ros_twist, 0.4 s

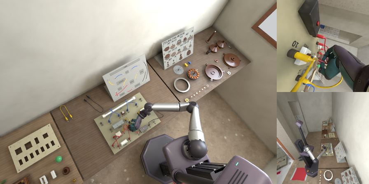R 370 357 79, 15 88 -45, -98 17 0, 0, tips 18 35 106, 19 56 108, 7 45 63, -10 44 56, -22 42 51. Base. Camera 162 458 1323, 35 -21 -91, -32 -94 9

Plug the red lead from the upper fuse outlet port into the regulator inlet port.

twist: {linear: {x: 0.000, y: 0.004, z: -0.007}, angular: {x: 0.00, y: 0.00, z: 0.00}}
gripper: {position: 0.000}
thumb: {thumb_x: 0.000, thumb_y: 0.000, thumb_z: 0.000}
index: {index_x: 0.000, index_y: 0.000, index_z: 0.000}
middle: {middle_x: 0.000, middle_y: 0.000, middle_z: 0.000}
ring: {ring_x: 0.000, ring_y: 0.000, ring_z: 0.000}
little: {little_x: 0.000, little_y: 0.000, little_z: 0.000}
cmd_vel: {linear: {x: 0.000, y: 0.000}, angular: {z: 0.000}}
